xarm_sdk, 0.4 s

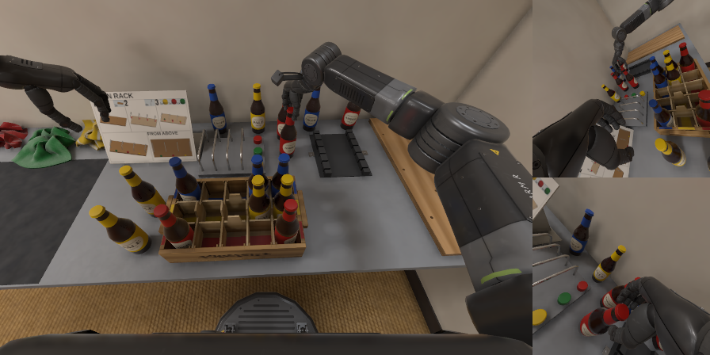R 672 -80 1007, 0 0 -100, 95 30 0, 43, tips 15 18 124, 22 76 126, 4 76 125, -13 77 122, -28 78 109. L 443 381 1144, 5 -7 -100, -57 82 -9, 40, tips 15 -19 125, 21 -74 125, 4 -74 126, -13 -75 122, -28 -76 110. Base. Head 0 52. Camera 74 2 1423, 61 0 -79, 0 -100 0
right.set_servo_cartesian([671.9, -80.1, 1006.9, 179.9, 0.1, 107.6])
right.set_gripper_position(381)
right.move_thumb(15.2, 18.0, 123.9)
right.move_index(21.6, 75.6, 125.7)
right.move_middle(3.6, 76.4, 125.3)
right.move_ring(-12.7, 76.6, 121.9)
right.move_little(-28.0, 78.3, 109.3)
left.set_servo_cartesian([442.8, 380.7, 1144.2, -175.0, -0.2, -145.3])
left.set_gripper_position(354)
left.move_thumb(15.2, -19.2, 124.5)
left.move_index(21.3, -74.4, 125.5)
left.move_middle(4.0, -74.0, 125.6)
left.move_ring(-12.6, -74.5, 121.6)
left.move_little(-27.8, -76.2, 109.5)
base.move(0.0, 0.0, 0.0)
head.move(0.0, 51.5)

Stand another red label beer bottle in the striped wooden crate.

right.set_servo_cartesian([672.1, -81.1, 1005.7, 179.9, 0.1, 107.6])
right.set_gripper_position(310)
right.move_thumb(15.2, 22.8, 123.9)
right.move_index(20.8, 69.4, 125.5)
right.move_middle(3.6, 71.4, 125.3)
right.move_ring(-12.7, 68.2, 121.9)
right.move_little(-27.0, 70.6, 109.3)
left.set_servo_cartesian([442.8, 380.4, 1144.2, -175.0, -0.2, -145.3])
left.set_gripper_position(355)
left.move_thumb(15.5, -19.6, 124.5)
left.move_middle(4.0, -74.0, 125.5)
left.move_ring(-12.6, -74.6, 121.6)
left.move_little(-27.8, -75.6, 109.5)
head.move(-0.1, 51.6)
